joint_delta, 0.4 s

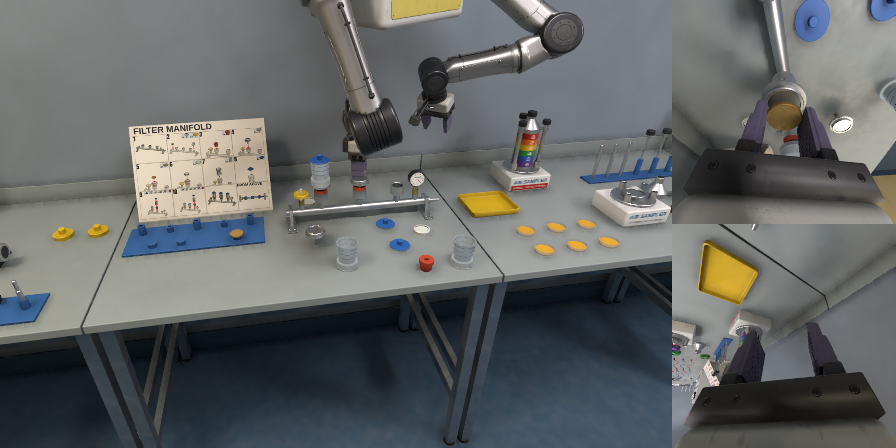R joints -57 23 -38 135 -42 -92 123, -10 -209 279, 9 -41 -91, 98 21 0, 53. L joints -32 2 -41 109 -19 -83 75, 102 13 169, 0 0 -100, -58 82 0, 38. Torso joints 683. Base. Camera -734 921 732, 61 -59 -52, -70 -71 -1

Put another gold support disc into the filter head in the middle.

L503499503484502513502462
